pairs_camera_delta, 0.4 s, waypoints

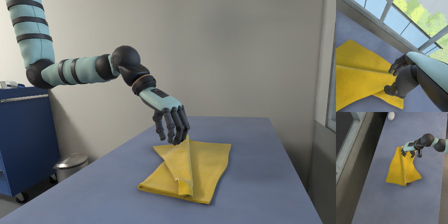R 8 65 496, 7 98 19, 86 4 -51, 36, tips 15 21 124, 23 72 126, 5 72 125, -13 73 122, -34 73 110. Base. Camera 993, -7 -98 -19

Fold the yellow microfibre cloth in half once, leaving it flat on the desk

position x=-44 y=-1 z=+154 rotation rx=-0.9 ry=-10.4 rz=-1.8 grip=-1 thumb thumb_x=+0 thumb_y=+0 thumb_z=+0 index index_x=+0 index_y=+0 index_z=+0 middle middle_x=+0 middle_y=+0 middle_z=+0 ring ring_x=+0 ring_y=+0 ring_z=+0 little little_x=+0 little_y=-1 little_z=+0
